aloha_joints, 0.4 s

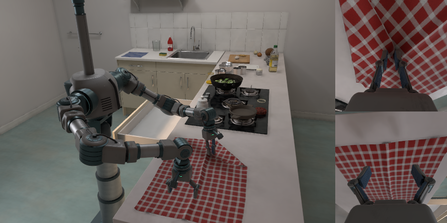R joints 87 45 -98 83 -91 79 -51, 552 -278 1010, 0 0 -100, -100 0 0, 96. L joints 48 23 -42 79 -133 93 -11, 580 171 938, 12 -12 -99, -70 -71 0, 17. Torso joints 478. Base. Camera 823 -1125 1792, -32 85 -42, 94 34 -4
[0.829, 0.406, -0.742, 1.371, -2.320, 1.632, -0.197, 0.17, 1.521, 0.778, -1.707, 1.457, -1.591, 1.387, -0.883, 1.00, 0.478, 0.000, 0.000, 0.000]

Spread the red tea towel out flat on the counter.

[0.821, 0.407, -0.746, 1.392, -2.323, 1.637, -0.180, 0.09, 1.521, 0.777, -1.707, 1.457, -1.592, 1.387, -0.882, 1.00, 0.478, 0.000, 0.000, 0.000]
